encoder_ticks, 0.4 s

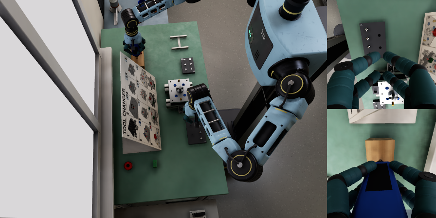R joints 61 29 -70 49 68 -76 17, 590 -276 992, 1 1 -100, 100 1 1, 18, tips 20 -15 127, 19 20 130, -19 24 130, -19 -27 130. L joints 56 50 -85 125 -121 85 71, 341 146 1034, 0 1 -100, 100 -7 0, 3, tips 19 10 131, 19 -10 131, -19 -9 131, -19 10 131. Torso joints 919. Base. Camera 482 577 2106, -1 -41 -91, -100 8 -2
2741,2374,1251,2601,2821,1181,2243,18,20,-15,127,19,20,130,-19,24,130,-19,-27,130,2681,2622,1079,3466,675,3012,2855,3,19,10,131,19,-10,131,-19,-9,131,-19,10,131,919,0,0,2048

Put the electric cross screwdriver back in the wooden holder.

2741,2364,1251,2582,2819,1187,2234,4,19,-5,124,19,-14,108,-19,-13,109,-19,13,109,2682,2620,1079,3463,677,3012,2854,3,19,10,130,19,-9,131,-19,-9,131,-19,10,131,919,0,0,2048
